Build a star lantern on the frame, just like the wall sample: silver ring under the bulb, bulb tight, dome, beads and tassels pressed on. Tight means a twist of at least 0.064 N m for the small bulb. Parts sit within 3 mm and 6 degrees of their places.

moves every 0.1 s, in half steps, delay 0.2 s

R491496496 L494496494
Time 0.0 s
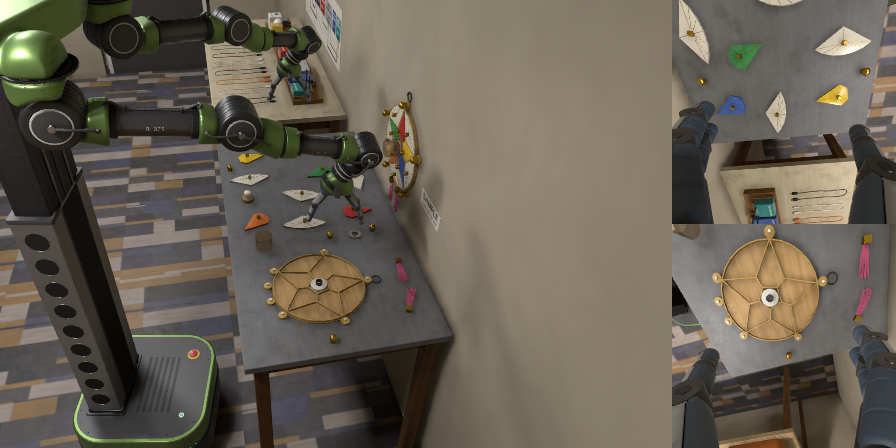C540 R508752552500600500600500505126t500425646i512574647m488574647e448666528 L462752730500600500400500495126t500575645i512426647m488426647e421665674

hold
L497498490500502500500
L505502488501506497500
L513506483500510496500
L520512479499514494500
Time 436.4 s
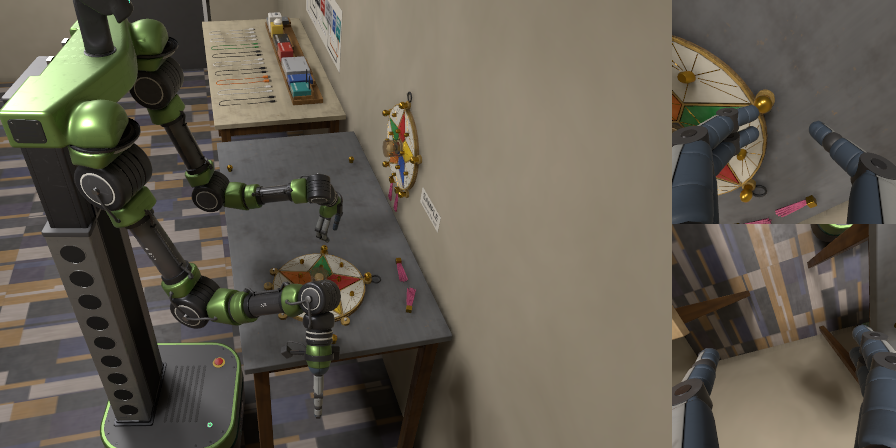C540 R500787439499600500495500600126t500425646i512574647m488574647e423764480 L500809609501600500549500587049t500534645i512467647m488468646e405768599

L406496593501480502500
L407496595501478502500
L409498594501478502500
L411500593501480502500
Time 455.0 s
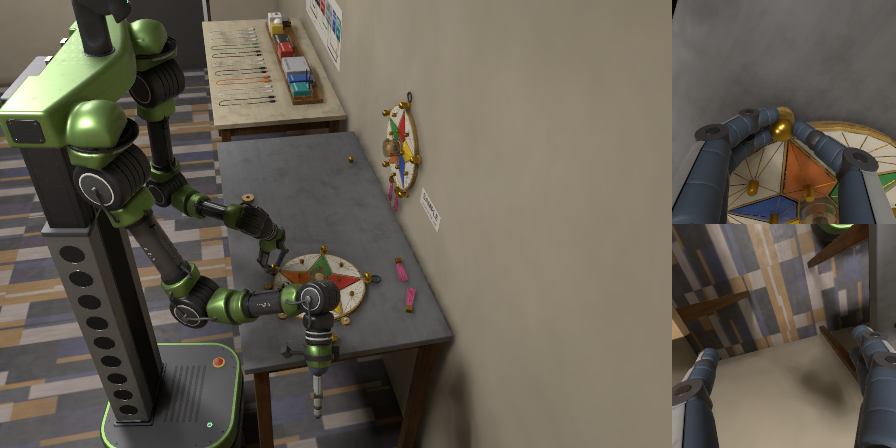C540 R500787439499600500495500600126t500425646i512574647m488574647e423764480 L460822573500600500573500568014t500516645i512487646m488484645e373771605

hold
hold
L498494501
hold
hold
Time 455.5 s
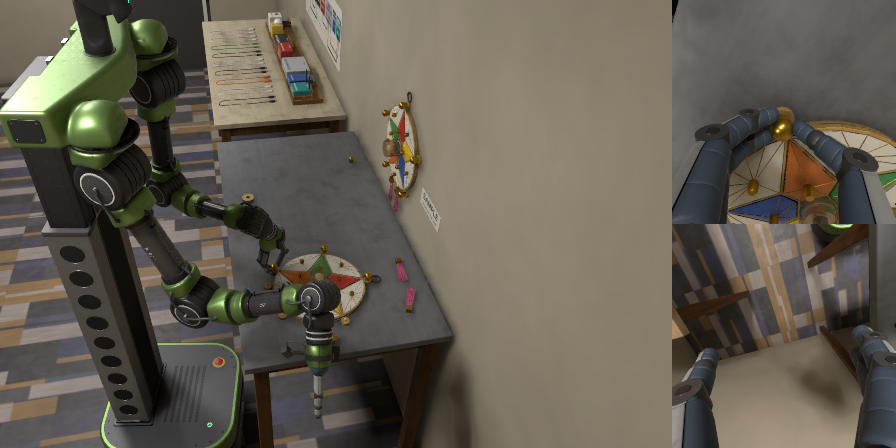C540 R501787439499600500495500600126t500425646i512574647m488574647e423764480 L460821573500600500573500568014t500516645i512487646m488484646e373771606

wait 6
Lt500494498i500504499m500506499
L498498501t500501500i500501500m500501500
Lt500502500i500499500m500499500
L498496501t500503500i500497500m500497500
L498488501t500503499i500496499m500496499
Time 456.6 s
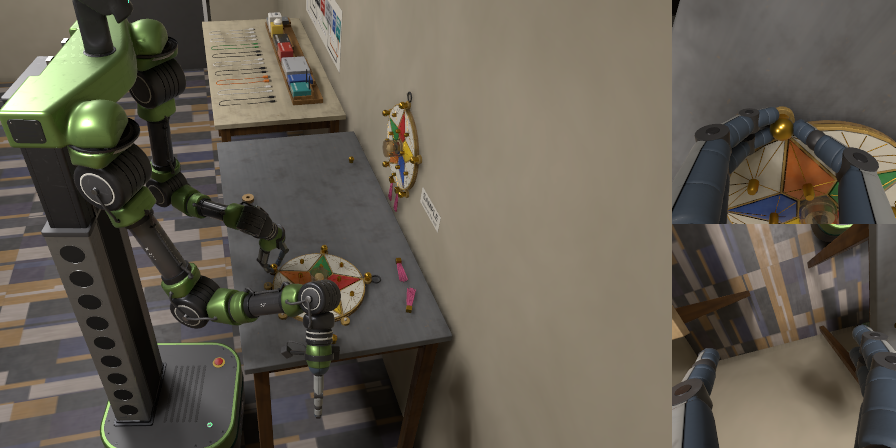C540 R501787439499600500495500600126t500425646i512574647m488574647e423764480 L460821573500600500573500568016t500518645i512486647m488483646e373771606

L498480501t500499499i500500499m500500499
L497468499t500507500i500490500m500493500
L497464499t500510501i500487501m500491501
L496472500t500511501m500491501
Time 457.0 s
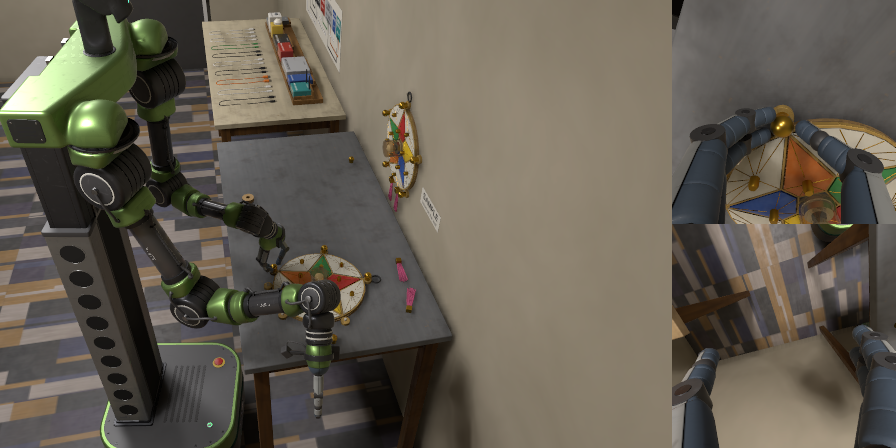C540 R500787439499600500495500600126t500425646i512574647m488574647e423764480 L460819573501600500573500568021t500520644i512484646m488480646e373771605

hold
L497494502m500497500
L498498501
Li500499500
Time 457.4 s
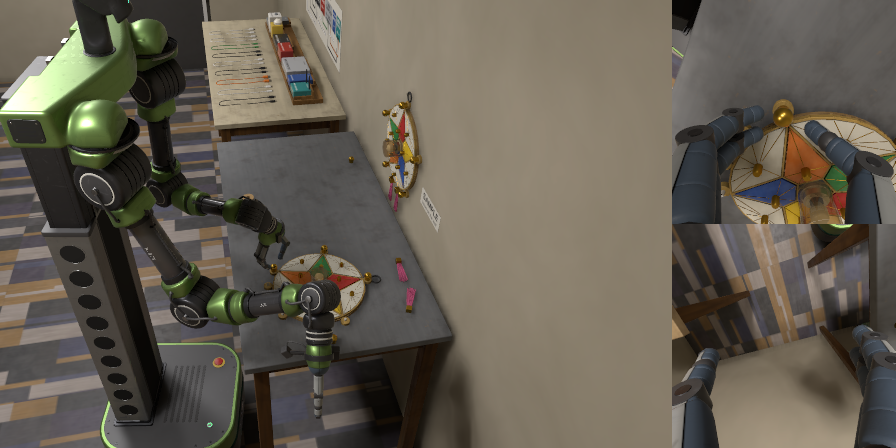C540 R500787439499600500495500600126t500425646i512574647m488574647e423764480 L460815573501600500573500568042t500530645i512471647m488471646e373771605

L498498501t500503500i500496500m500497500
L499486503
L499474510i500497500
L501468532500494500500
L501472557500486500500
